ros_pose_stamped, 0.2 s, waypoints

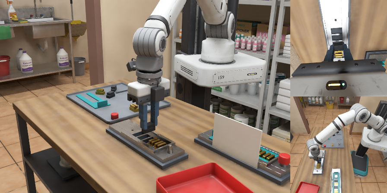R 531 -494 956, -1 0 -100, -34 94 0, 26. Base. Camera 1274 -756 1316, -89 30 -34, 32 95 0
pose: {position: {x: 0.5315, y: -0.4942, z: 0.9558}, orientation: {x: 0.175, y: -0.985, z: 0.000, w: 0.005}}
gripper: {position: 0.0259}
base: {forward: 0.0000, left: 0.0000, turn_left: 0.000}

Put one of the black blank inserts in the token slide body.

pose: {position: {x: 0.5397, y: -0.4949, z: 0.9358}, orientation: {x: 0.166, y: -0.986, z: 0.002, w: 0.001}}
gripper: {position: 0.0195}
base: {forward: 0.0009, left: 0.0000, turn_left: 0.000}
